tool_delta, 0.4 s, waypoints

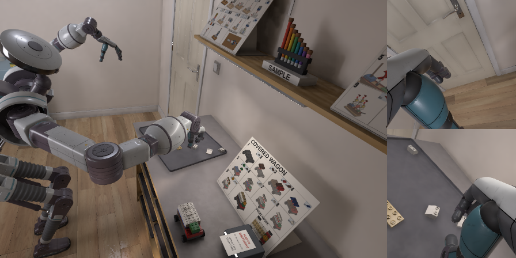R 96 773 1065, 2 100 3, 56 -4 83, 14, tips 24 33 134, 26 80 135, 8 54 93. L -548 537 1705, 0 100 0, -78 0 -62, 119, tips 21 14 152, 30 -130 154, 6 -130 154. Camera 866, 6 53 84, 99 -11 0

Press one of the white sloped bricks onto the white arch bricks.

R529565525499500490497t500501499i500499500m500499500 L500500500500500501500
